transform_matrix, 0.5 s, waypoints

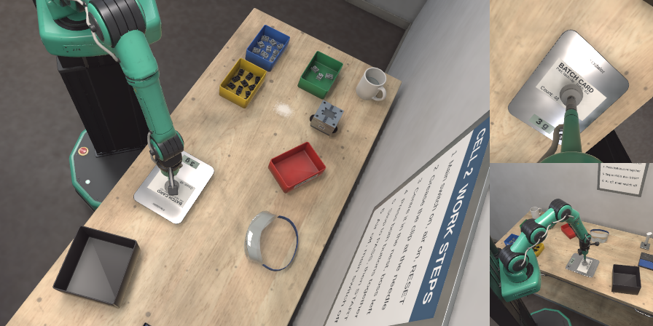R 474 151 34, -1 0 -100, 0 -100 0, 40. Camera 956 107 1213, -39 22 -90, 27 96 11
matrix: 1.000 0.000 -0.006 0.474 0.000 -1.000 -0.004 0.151 -0.006 0.004 -1.000 0.034; gripper: 0.040

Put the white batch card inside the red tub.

matrix: 1.000 0.000 -0.001 0.474 0.000 -1.000 -0.002 0.151 -0.001 0.002 -1.000 0.011
